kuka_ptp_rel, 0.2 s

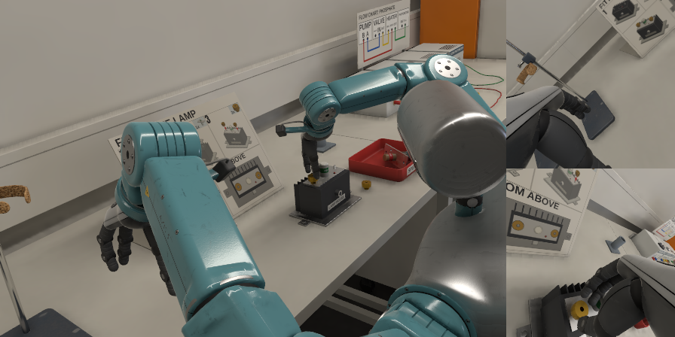R joints 149 27 -111 97 91 -100 109, 573 -190 122, 0 0 -100, 65 -76 0, 22, tips 8 28 124, 24 66 125, 7 65 125. L joints 38 119 18 107 117 -82 23, 429 398 232, 0 0 -100, -100 0 0, 96, tips 15 12 123, 21 -106 124, 4 -106 125. Torso joints 140. Base. Camera -79 705 603, 63 -67 -39, -75 -65 -10

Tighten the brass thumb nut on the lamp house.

R: PTP_REL {A1 1.73, A2 1.84, A3 2.17, A4 -0.88, A5 -0.26, A6 0.34, A7 -7.72}
R: GRIP(30.1)
R: SET_thumb({thumb_x 3.9, thumb_y -1.8, thumb_z 0.0})
R: SET_index({index_x 0.0, index_y 1.3, index_z 0.0})
R: SET_middle({middle_x 0.0, middle_y 2.1, middle_z 0.0})
